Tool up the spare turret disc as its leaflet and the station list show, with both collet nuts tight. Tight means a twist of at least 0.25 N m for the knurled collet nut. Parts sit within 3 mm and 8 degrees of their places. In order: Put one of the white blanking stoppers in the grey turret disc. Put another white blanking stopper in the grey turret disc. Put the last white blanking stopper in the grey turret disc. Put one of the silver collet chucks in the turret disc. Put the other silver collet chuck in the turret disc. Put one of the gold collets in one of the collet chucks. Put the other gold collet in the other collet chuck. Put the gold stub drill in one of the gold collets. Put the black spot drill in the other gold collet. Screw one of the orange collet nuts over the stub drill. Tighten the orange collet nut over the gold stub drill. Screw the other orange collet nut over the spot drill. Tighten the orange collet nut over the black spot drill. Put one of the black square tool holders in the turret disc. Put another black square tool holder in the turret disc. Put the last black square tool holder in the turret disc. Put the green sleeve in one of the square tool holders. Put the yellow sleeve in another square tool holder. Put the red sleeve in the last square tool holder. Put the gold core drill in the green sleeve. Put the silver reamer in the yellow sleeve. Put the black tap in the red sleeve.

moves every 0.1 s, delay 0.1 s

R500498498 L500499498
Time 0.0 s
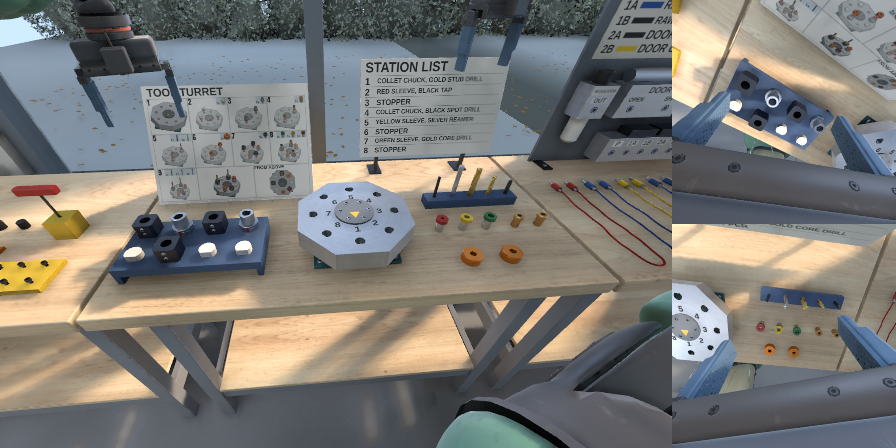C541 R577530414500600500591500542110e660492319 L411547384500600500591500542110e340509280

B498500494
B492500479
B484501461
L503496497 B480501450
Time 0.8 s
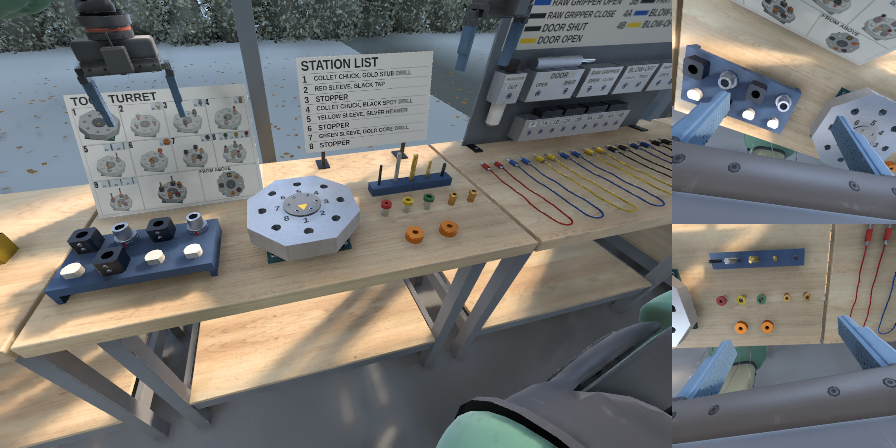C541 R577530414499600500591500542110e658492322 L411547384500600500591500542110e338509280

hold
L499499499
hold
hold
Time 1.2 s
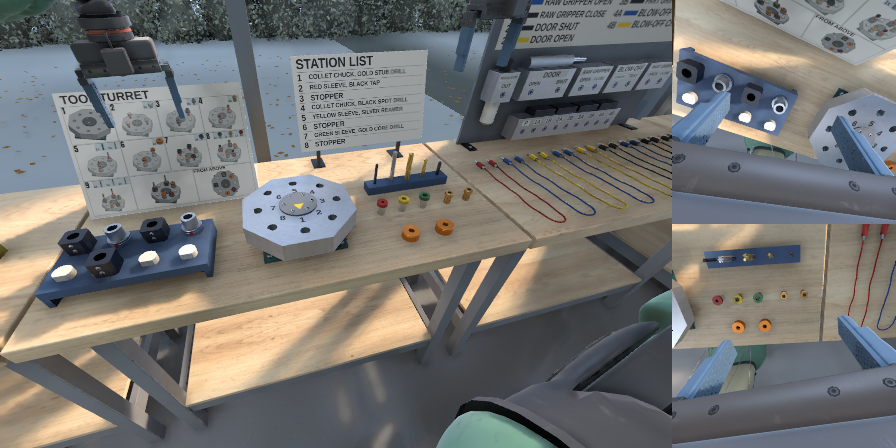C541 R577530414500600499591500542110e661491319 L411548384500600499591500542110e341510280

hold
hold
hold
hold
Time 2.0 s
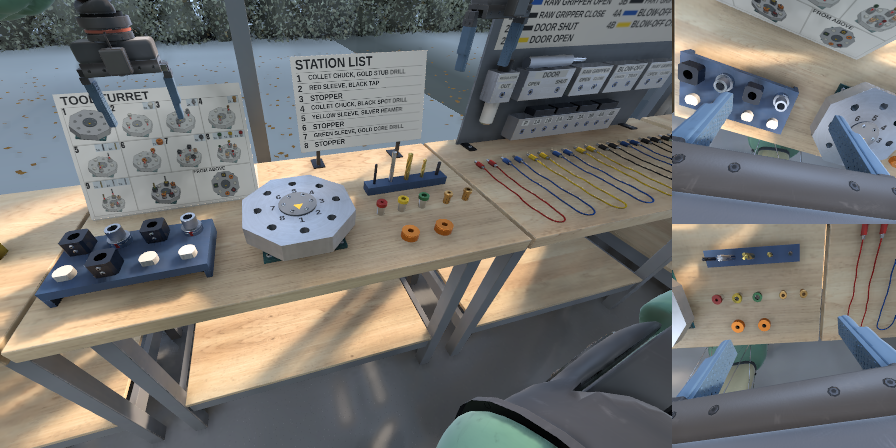C541 R577530414500600500591500542110e660492319 L411548383500600500594500534094e340510280

L504511484500537500465e495514500
L505512484500539500500e496514501
L506511483500539500500e496514501
L506512483500540500500e496517502
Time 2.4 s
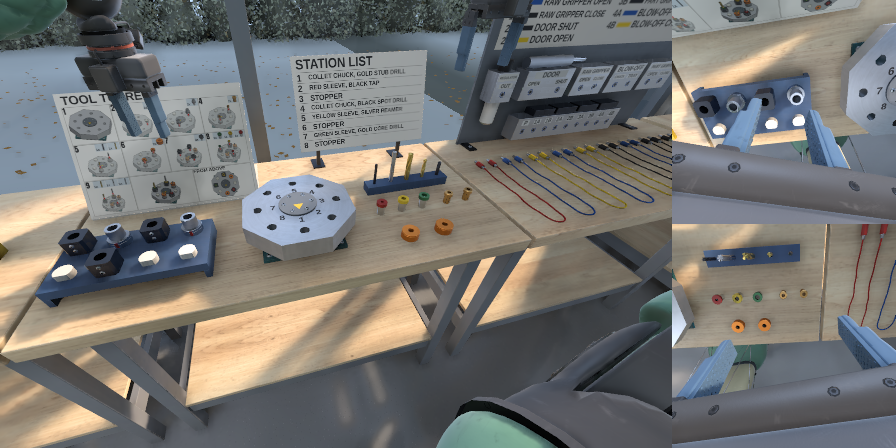C541 R577530414500600500591500542110e660492319 L414553377500600501599500483048e337515278

L506512483500539500500e496517502
L505513483500540500500e496516501
L505513483499539500500
L506513483499540500500
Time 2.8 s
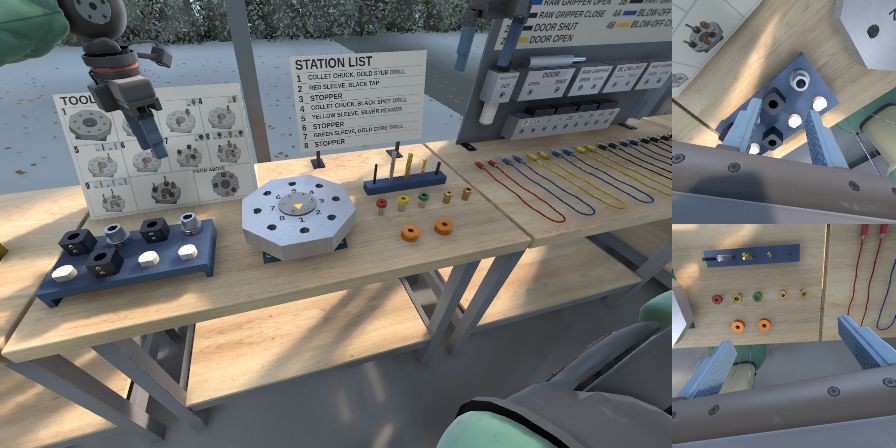C541 R577530414500600500591500542110e660492319 L416559371500600500574500433048e334520276

L506514483500540500500
L506514484500539500500e496516500
L505514483500539500500e497514500
L506515483500540500500e497515500
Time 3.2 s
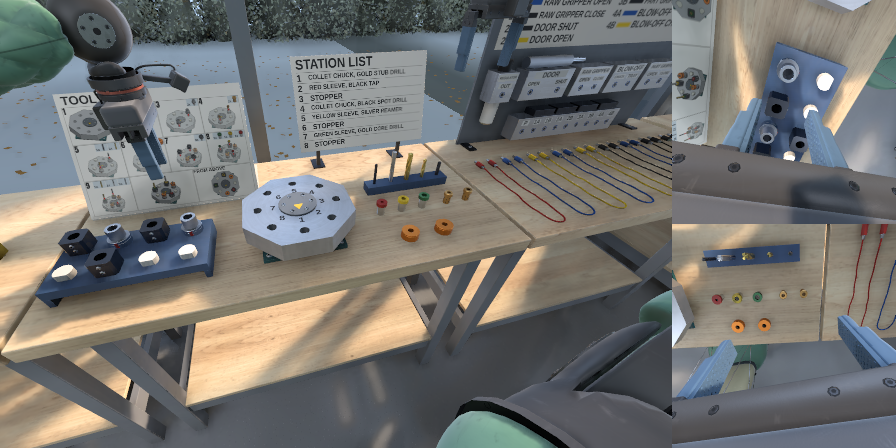C541 R577530414500600500591500542110e660492319 L419565365500600500527500404048e332527275

L506516483500540500500e497516500
L506517483500540500500
L505517484500539500500
L506518483500540500500
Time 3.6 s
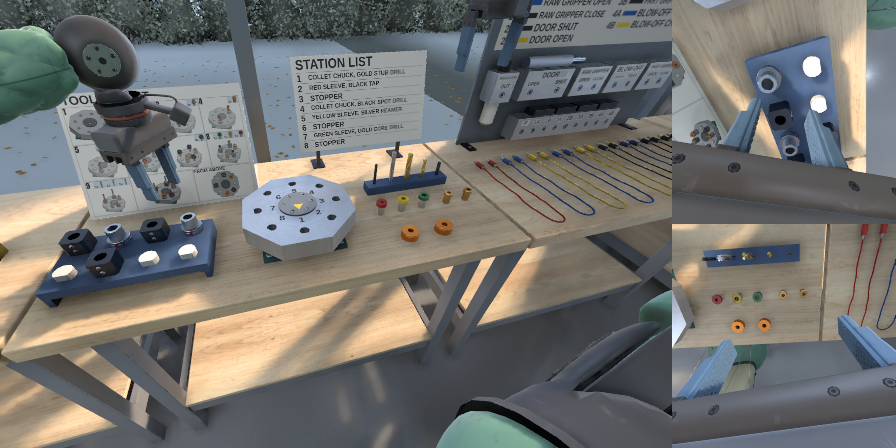C541 R577530414500600500591500542110e660492319 L421572358500600500470500404048e330532274

L506519483500540500500e497517499
L506521483500540500500e498515499
L506523483499539500500
L505527484500538500500
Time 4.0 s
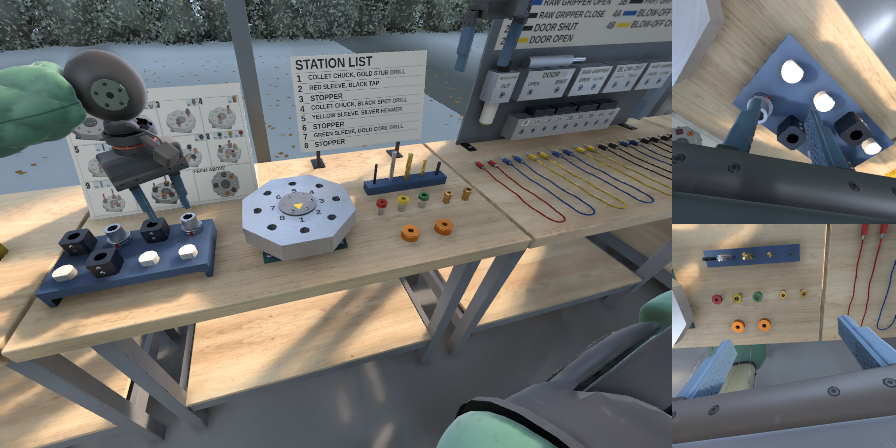C541 R577530414500600500591500542110e660491319 L424580352500600500424500436048e328539272

L504528487500533500500
L503527490500523500500
L502521494500513500500
L500511496
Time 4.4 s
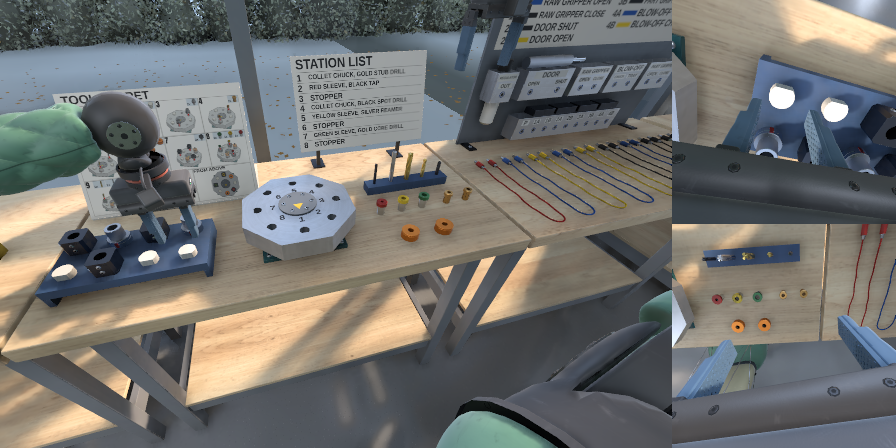C541 R577530414500600500591500542110e660491319 L426592348500600500404500471048e327547271

hold
hold
L500499499
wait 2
L499498498
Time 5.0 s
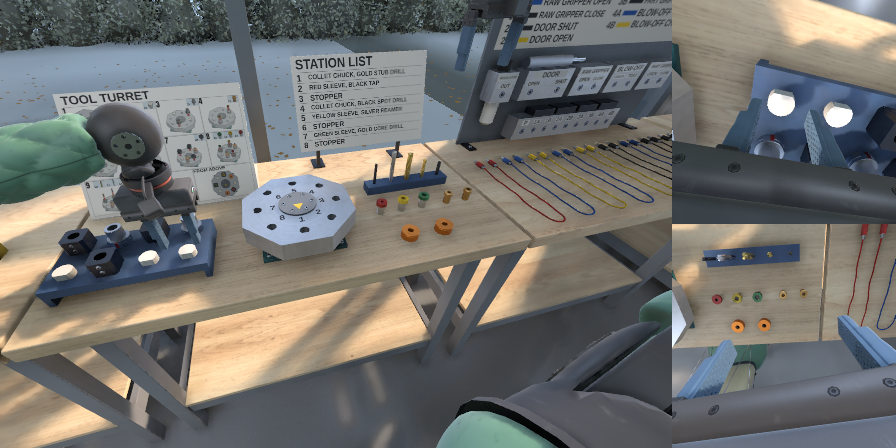C541 R577530414500600500591500542110e660492319 L426594347500600500404500473048e326549271

hold
hold
hold
L502505499e502501504
L503512499500501499500
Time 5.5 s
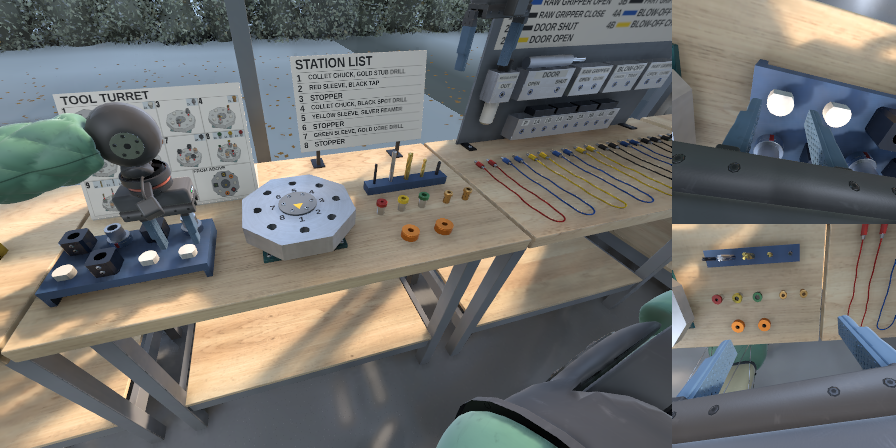C541 R577530414500600500591500542110e660492319 L426594347500600500404500473048e326548271

L502515499
L500514499
L500509499
L500504499
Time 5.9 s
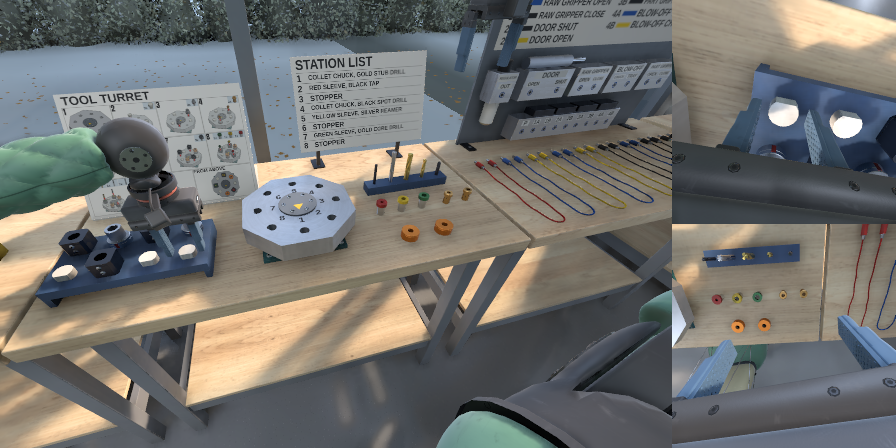C541 R577530414500600500591500542110e660492319 L427600347500600500403500474048e326551271

hold
hold
L500498499500500500460
L499499499500500500460
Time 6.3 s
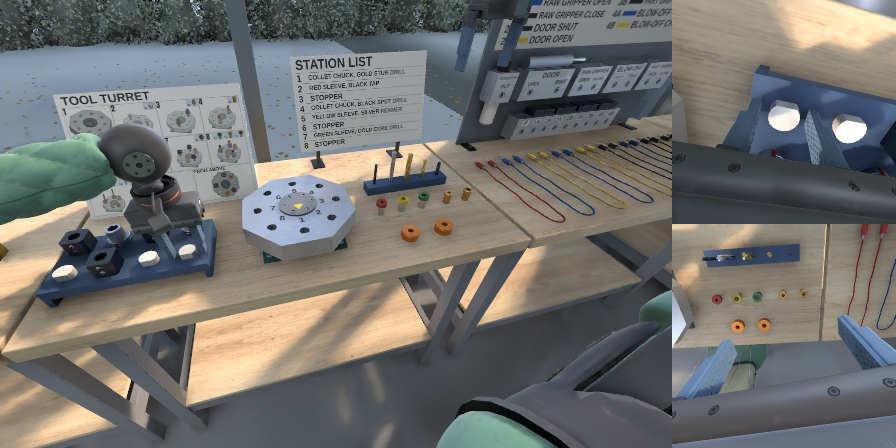C541 R577530414500600500591500542110e660492319 L427601347500600500403500474048e326552271

L499499499500500500460
L499499499500500500467
L500499499
hold
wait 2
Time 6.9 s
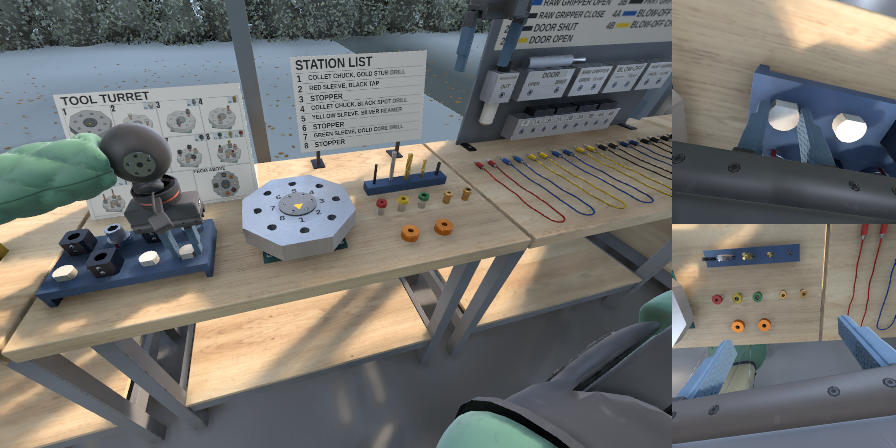C541 R577530414500600500591500542110e660492319 L427601347500600500403500474031e327552271

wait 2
L500485498
L502470500500498500500
L516464507501490500500
L533469515500481500500e522481536
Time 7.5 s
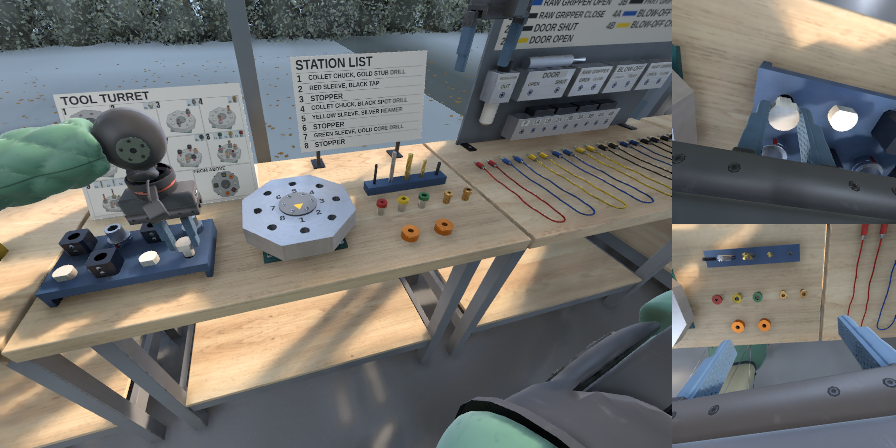C541 R578530414500600500591500542110e660492319 L428594348500600500404500471031e327549271

L546477521500474500500e533481548
L551482524500470500500
L551487524500469500500
L552487524501469500500
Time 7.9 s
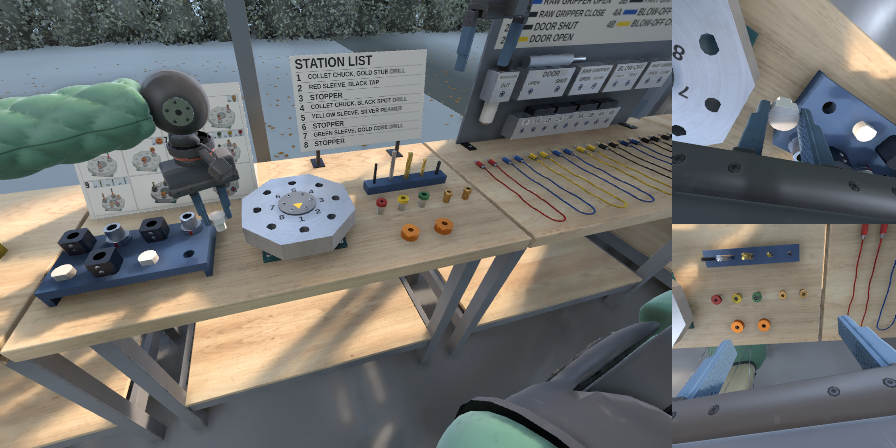C541 R577530414500600500591500542110e660491319 L446584357500600500422500438031e338541288

L551490524501469500500e544489545
L553492524501468499500e545489542
L553494525501468499500e547491540
L553495525501468500500e549492538
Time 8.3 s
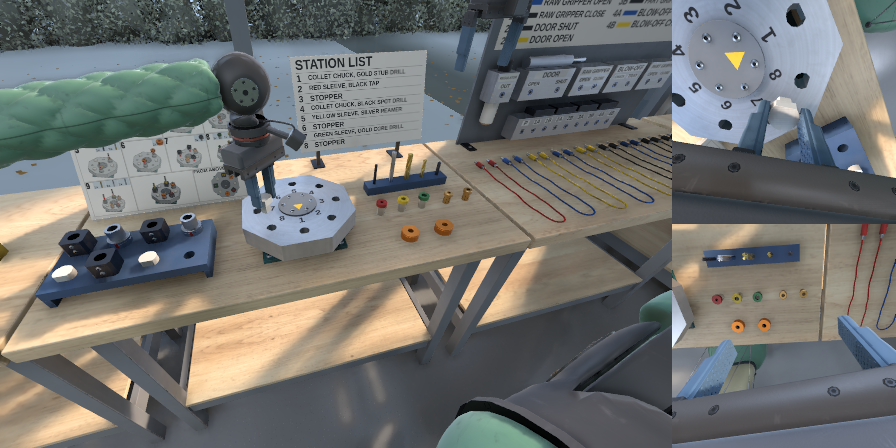C541 R577530414500600500591500542110e660491319 L468582367500600500456500410031e355536306

L553496526500468500500e552493537
L551498524501469499500e551496533
L550502523501470499500e550499530
L544505521501473500500e547502526
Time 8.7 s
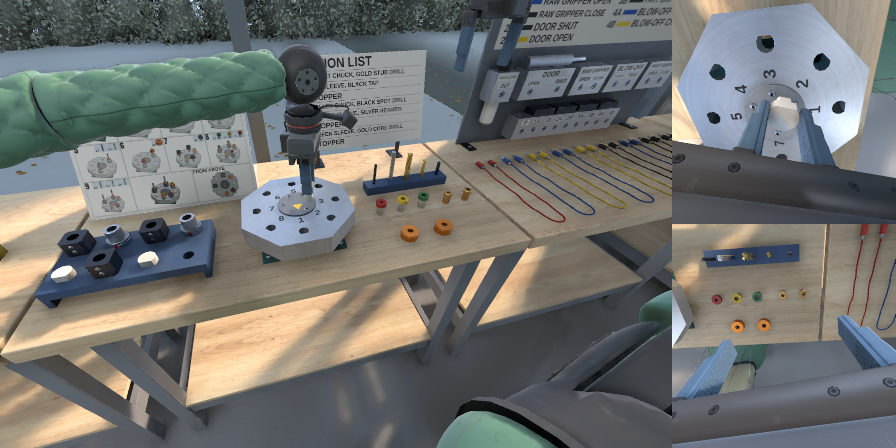C541 R577531414500600500591500542110e660491319 L489581378500600500499500400031e374532320

L534508516501479500500e538504520
L520509509501488499500e523506512
L508506503501494499500e512508507
Le506507504
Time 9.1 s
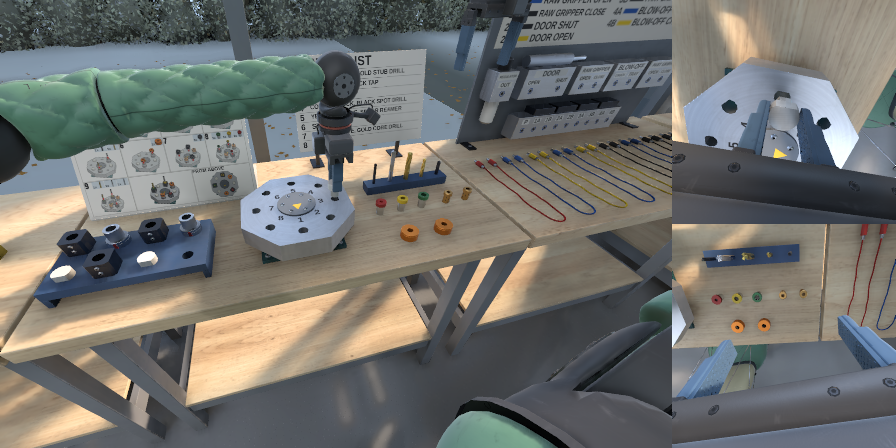C541 R577530414500600500591500542110e659491319 L501585384500600500525500403031e388532327

hold
hold
hold
L500499499
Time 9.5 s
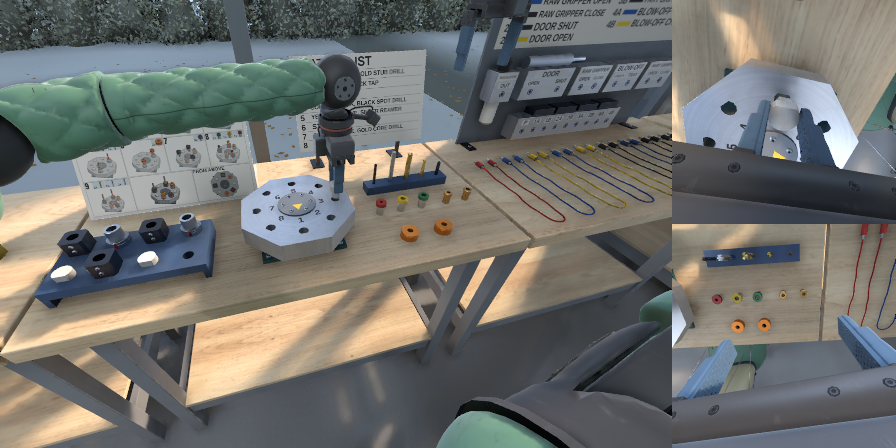C541 R577530414500600500591500542110e659491319 L502585384500600500526500403031e388533328

hold
L499500499
L499501499
L499503499
L499504499
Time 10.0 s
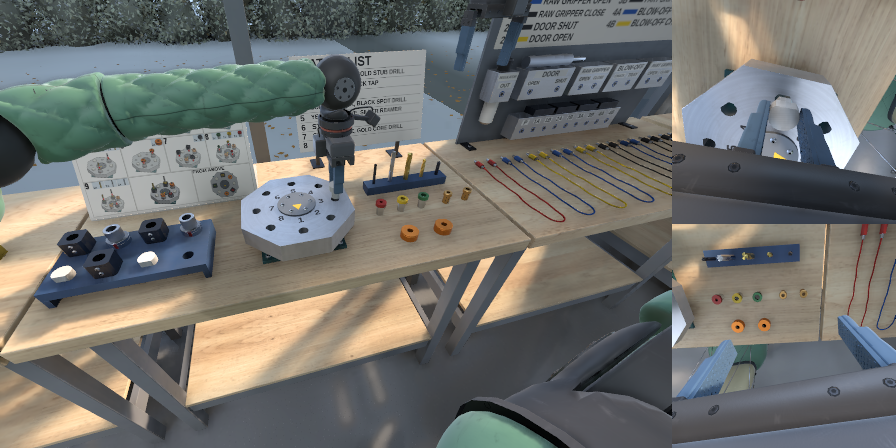C541 R577530414500600500591500542110e659491319 L501586385500600500526500403031e388533328

L500505498
L500504498
L500505498
L500507498499500500500
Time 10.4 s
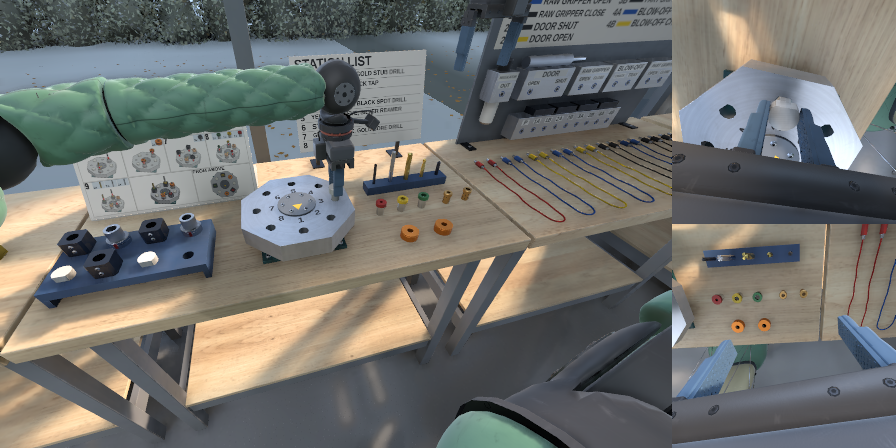C541 R577530414500600500591500542110e659491319 L501588385500600501526501403031e388534328

L500497498500500500500
hold
hold
hold
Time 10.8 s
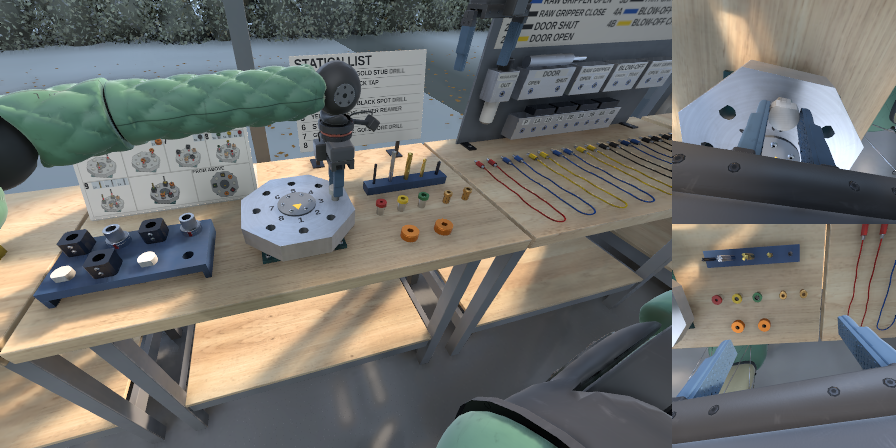C541 R577530414500600500591500542110e659491319 L501588385500600501526501403031e388534328

hold
hold
L500498498499500500500
hold
hold
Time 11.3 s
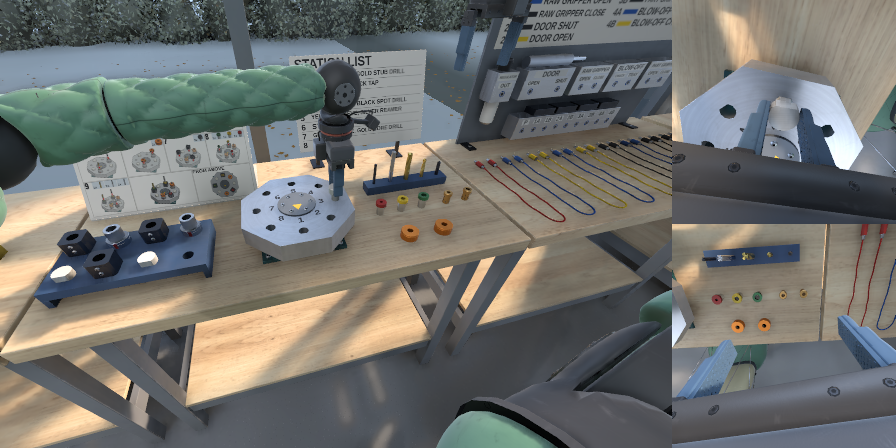C541 R577530414500600500591500542110e659491319 L501588385500600501526501403031e388534328

L500498498499499499500
L500499498498499499500
L500501498
L500504498
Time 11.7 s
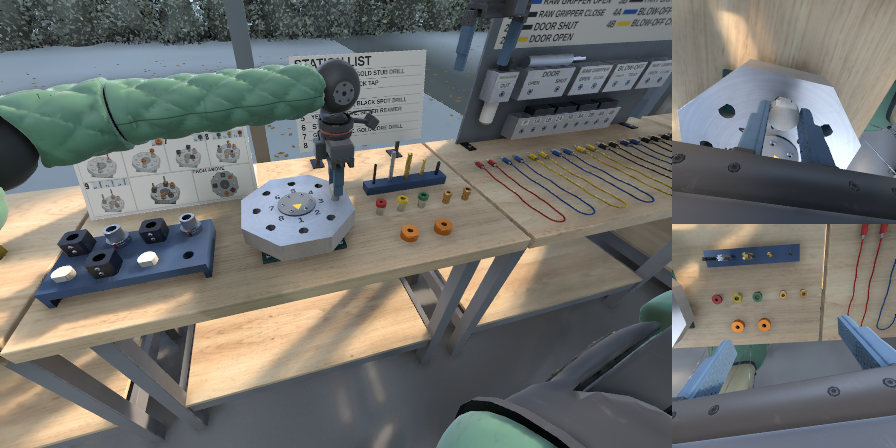C541 R577530414500600500591500542110e659491319 L501587385500600499527499404031e388534328

L500506498
L500508498
L500508497
L500504497
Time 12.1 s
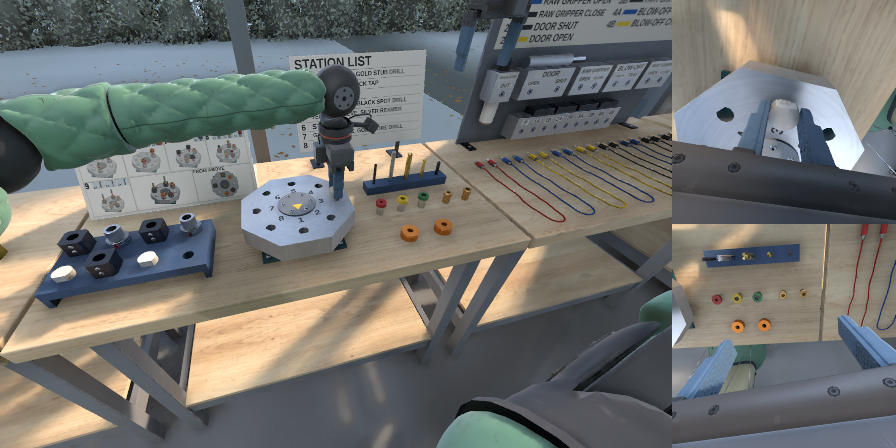C541 R577530414500600500591500542110e659491319 L501590385500600499527499404031e388535328

L500503497
L500504497
L500505497
L500504498
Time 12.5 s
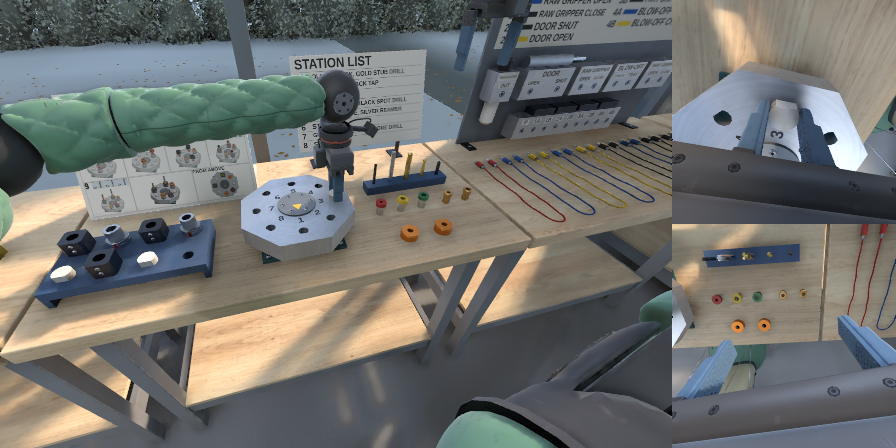C541 R577530413500600500591500542110e659491319 L501592385500600500527500404031e388537328

hold
hold
L500500497499500500510
L500499497
L500498497
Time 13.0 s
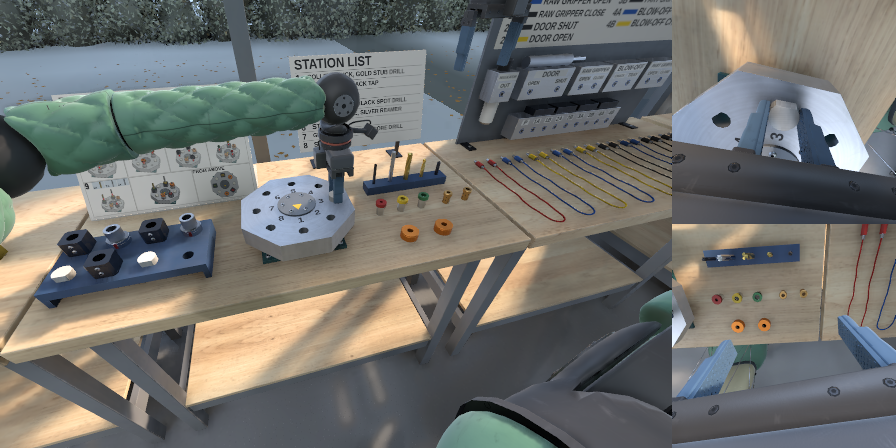C541 R577530414500600500591500542110e659491319 L501593385500600499527499404031e388537328

L500497498
L500490499
L497483498500499500500
L484477492501492500500e489487493
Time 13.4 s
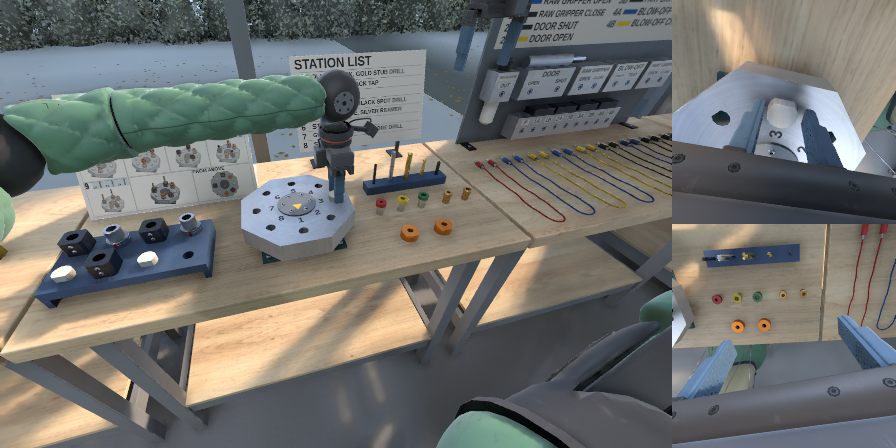C541 R577530414500600500591500542110e659491319 L501591384500600499527499404041e388537328

L468476484501485500500
L455481479500479500500
L450489477500477500500
L448495476500475500500e457497472
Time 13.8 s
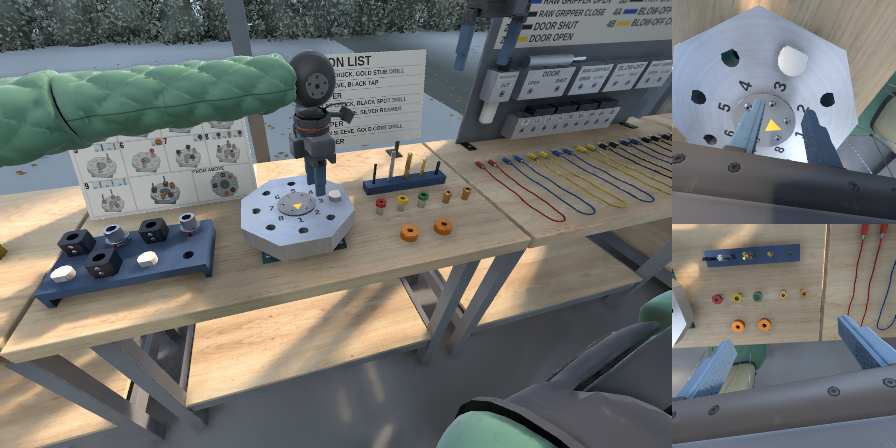C541 R577530414500600500591500542110e659491319 L488583378500600500548499412041e378531322

L449498476500475500500
L449499476499475500500
L448501475499475500500
L448502475500475500500e462502465
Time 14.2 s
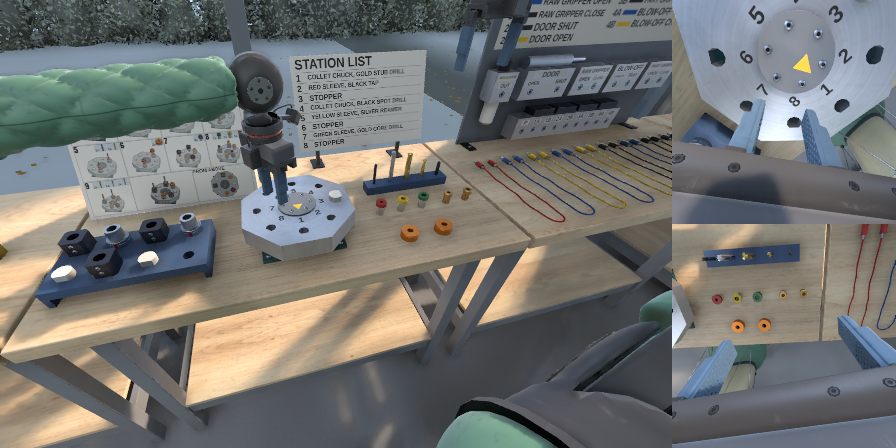C541 R577530414500600500591500542110e660491319 L467582369501600500575499434041e359530309

L447504476500475500500e462501462
L448504476500475500500e463502460
L448504476500475500500
L448505475500475501500
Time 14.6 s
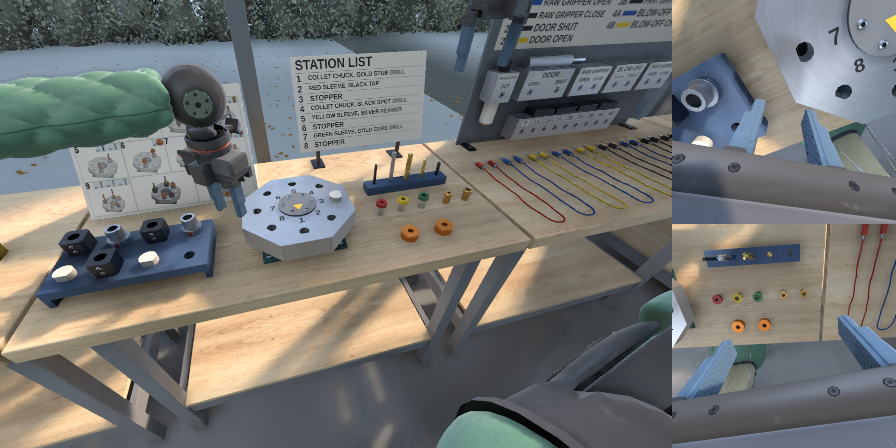C541 R577530414500600500591500542110e660492319 L446585359501600500594499465041e343530292

L448507476499476501500
L449508476499476500500e471508456
L450509477500476500500e473505454
L453510478500477500500
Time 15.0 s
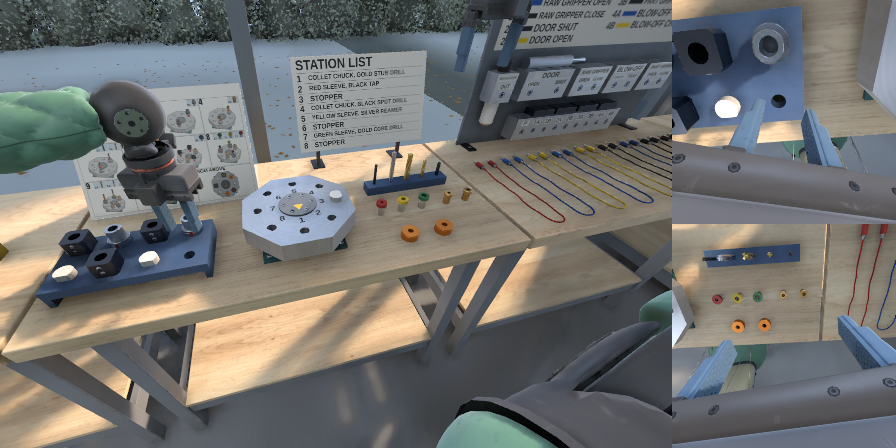C541 R577531414500600500591500542110e660492319 L425588350501600500600499499041e329533273

L458511480500480500500
L469511485500486500500
L479511490500490501500
L491507495
